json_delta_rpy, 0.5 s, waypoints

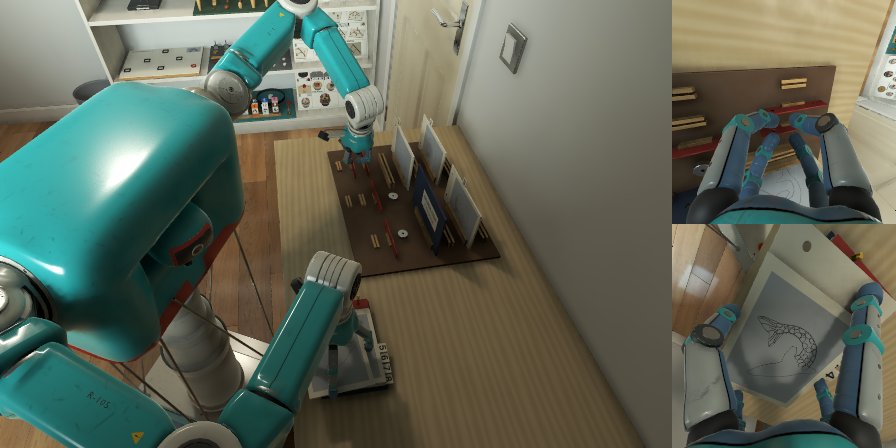R 404 -37 829, 0 -1 -100, 94 33 -1, 114, tips 0 -65 123, 90 0 114, 0 63 123, -85 0 116. L 275 495 837, -17 30 -94, -94 24 25, 20, tips 0 17 123, 17 0 123, 0 -17 123, -17 0 123. Base. Camera 526 -369 1549, -22 64 -74, 94 33 0

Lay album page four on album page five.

{"right": {"position": {"x": 17.7, "y": 32.7, "z": -3.6}, "rotation": {"roll": -0.7, "pitch": -0.3, "yaw": -3.7}, "grip": 0.79, "thumb": {"thumb_x": 0.0, "thumb_y": 3.9, "thumb_z": 1.1}, "index": {"index_x": 1.5, "index_y": 0.0, "index_z": -0.7}, "middle": {"middle_x": 0.0, "middle_y": -7.5, "middle_z": 1.6}, "ring": {"ring_x": 0.3, "ring_y": 0.0, "ring_z": 0.2}}, "left": {"position": {"x": 0.0, "y": 0.2, "z": 0.0}, "rotation": {"roll": -0.3, "pitch": 0.4, "yaw": 0.6}, "thumb": {"thumb_x": 0.0, "thumb_y": 0.2, "thumb_z": 0.1}, "index": {"index_x": 0.7, "index_y": 0.0, "index_z": 0.0}, "middle": {"middle_x": 0.0, "middle_y": -0.3, "middle_z": 0.1}, "ring": {"ring_x": -0.4, "ring_y": 0.0, "ring_z": -0.5}}}
